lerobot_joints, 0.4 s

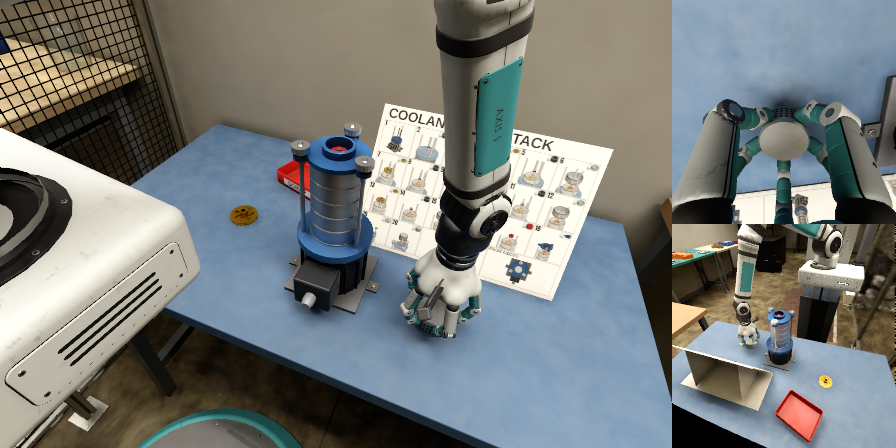R joints 38 60 102 0 18 -68, 449 -299 33, 0 0 -100, 86 51 0, 52, tips 0 -35 146, 33 -10 147, 20 28 146, -20 27 146, -32 -10 146. Torso joints 804. Base. Camera 34 -304 584, 66 33 -68, 48 -88 3
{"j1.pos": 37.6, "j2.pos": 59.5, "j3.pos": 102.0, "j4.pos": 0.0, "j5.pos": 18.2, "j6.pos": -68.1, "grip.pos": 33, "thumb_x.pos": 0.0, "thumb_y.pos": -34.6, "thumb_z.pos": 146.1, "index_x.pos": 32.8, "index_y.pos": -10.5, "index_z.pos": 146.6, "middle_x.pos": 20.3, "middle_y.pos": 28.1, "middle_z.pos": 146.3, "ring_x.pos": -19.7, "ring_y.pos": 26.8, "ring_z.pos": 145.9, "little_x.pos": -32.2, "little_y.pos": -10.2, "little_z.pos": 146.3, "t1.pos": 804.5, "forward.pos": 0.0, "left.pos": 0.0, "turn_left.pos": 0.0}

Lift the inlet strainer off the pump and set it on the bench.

{"j1.pos": 37.6, "j2.pos": 59.6, "j3.pos": 102.0, "j4.pos": -0.1, "j5.pos": 18.4, "j6.pos": -66.3, "grip.pos": 34, "thumb_x.pos": 0.0, "thumb_y.pos": -35.8, "thumb_z.pos": 146.2, "index_x.pos": 33.9, "index_y.pos": -10.5, "index_z.pos": 146.7, "middle_x.pos": 20.4, "middle_y.pos": 29.2, "middle_z.pos": 146.4, "ring_x.pos": -19.8, "ring_y.pos": 27.9, "ring_z.pos": 146.0, "little_x.pos": -33.3, "little_y.pos": -10.2, "little_z.pos": 146.4, "t1.pos": 804.5, "forward.pos": -0.1, "left.pos": -0.2, "turn_left.pos": 0.0}
